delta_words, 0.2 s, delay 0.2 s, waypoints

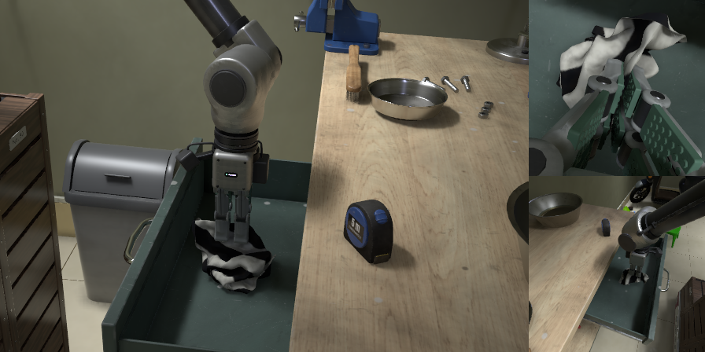R -20 580 918, -1 100 0, 11 0 99, 3. Camera 1383, 2 47 88, 100 -5 0

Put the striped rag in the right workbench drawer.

R right 4 down 26 tipright 1 open 2
